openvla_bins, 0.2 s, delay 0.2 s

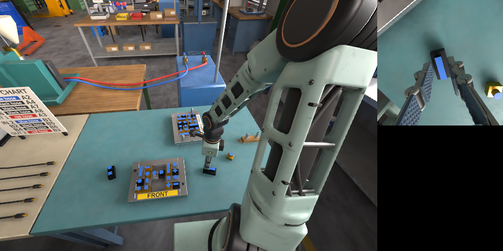R 89 173 699, 0 70 72, 22 -70 68, 27. Base. Camera 702, 0 -69 -72

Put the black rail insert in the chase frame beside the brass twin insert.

138 141 136 128 128 128 51 128 128 128
